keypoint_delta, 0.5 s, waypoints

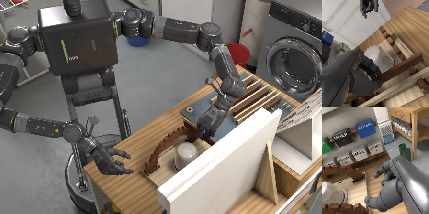R -140 1098 766, 80 57 18, 22 0 -98, 30, tips 15 16 124, 15 78 126, 7 44 74, -10 40 66, -21 39 60. L 142 1114 908, -6 100 -5, 75 8 65, 3, tips 15 -38 124, 23 -56 126, 6 -56 125, -10 -42 56, -22 -41 51. Base. Camera 2107, -2 72 69, 100 2 0

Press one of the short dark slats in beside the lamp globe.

R500500500499500504501500495t500500500i500501500m500500499r500500500l500500500 L500513500497500497504501503t502481493i498510496m500509496r500500500l500500500 B500500500
